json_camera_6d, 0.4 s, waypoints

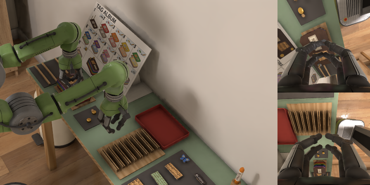R -93 119 1419, -8 71 70, -81 37 -46, 7, tips 19 -12 146, 18 12 147, -18 12 147, -18 -12 147. L -284 -45 1655, -8 72 69, -97 9 -21, 3, tips 19 9 147, 18 -11 147, -18 -6 146, -18 6 146. Base. Camera 1239, 8 -71 -70
{"right": {"position": [-0.093, 0.119, 1.419], "rotation": [0.587, 0.598, -0.546, -0.806, 0.368, -0.463], "gripper": 0.007, "thumb": [0.019, -0.012, 0.146], "index": [0.018, 0.012, 0.147], "middle": [-0.018, 0.012, 0.147], "ring": [-0.018, -0.012, 0.147]}, "left": {"position": [-0.284, -0.045, 1.655], "rotation": [0.215, 0.690, -0.691, -0.973, 0.093, -0.211], "gripper": 0.003, "thumb": [0.019, 0.009, 0.147], "index": [0.018, -0.011, 0.147], "middle": [-0.018, -0.006, 0.146], "ring": [-0.018, 0.006, 0.146]}, "base": [0.000, 0.000, 0.000]}

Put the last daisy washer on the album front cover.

{"right": {"position": [-0.094, 0.119, 1.419], "rotation": [0.587, 0.598, -0.547, -0.806, 0.367, -0.463], "gripper": 0.007, "thumb": [0.019, -0.012, 0.146], "index": [0.018, 0.011, 0.147], "middle": [-0.018, 0.012, 0.147], "ring": [-0.018, -0.012, 0.147]}, "left": {"position": [-0.305, -0.074, 1.683], "rotation": [-0.370, 0.622, -0.690, -0.925, -0.313, 0.214], "gripper": 0.000, "thumb": [0.019, 0.002, 0.144], "index": [0.018, -0.001, 0.143], "middle": [-0.018, 0.000, 0.143], "ring": [-0.018, -0.001, 0.143]}, "base": [0.000, 0.000, 0.000]}
